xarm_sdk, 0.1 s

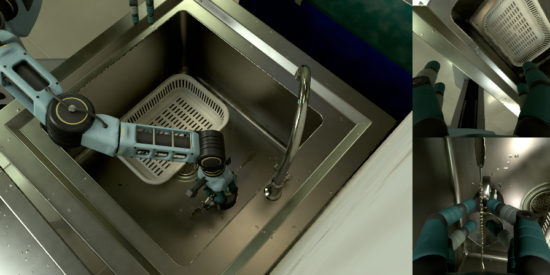R 582 -481 117, 12 -11 -99, -70 70 -16, 14, tips 19 -15 131, 19 15 131, -19 15 131, -19 -15 131. L 404 -80 402, 0 0 -100, 0 -100 0, 112, tips 19 66 131, 19 -66 131, -19 -66 131, -19 66 131. Camera 516 -862 1263, 3 42 -91, 100 -3 2
right.set_servo_cartesian([581.7, -480.8, 117.4, -170.9, 0.2, -135.2])
right.set_gripper_position(104)
right.move_thumb(18.5, -15.1, 131.0)
right.move_index(18.6, 14.8, 131.2)
right.move_middle(-18.6, 14.8, 131.4)
right.move_ring(-18.6, -14.9, 131.2)
left.set_servo_cartesian([403.9, -79.6, 402.4, -179.9, 0.1, 0.1])
left.set_gripper_position(850)
left.move_thumb(18.6, 66.1, 131.0)
left.move_index(18.6, -66.2, 131.0)
left.move_middle(-18.6, -66.2, 131.0)
left.move_ring(-18.6, 66.2, 131.0)

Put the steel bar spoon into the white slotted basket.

right.set_servo_cartesian([581.8, -480.9, 117.0, -170.8, 0.2, -135.2])
right.set_gripper_position(81)
right.move_thumb(18.5, -13.6, 130.5)
right.move_index(18.6, 11.8, 130.2)
right.move_middle(-18.6, 11.3, 130.4)
right.move_ring(-18.6, -12.4, 130.2)
left.set_servo_cartesian([403.9, -79.6, 402.4, -179.9, 0.1, 0.0])
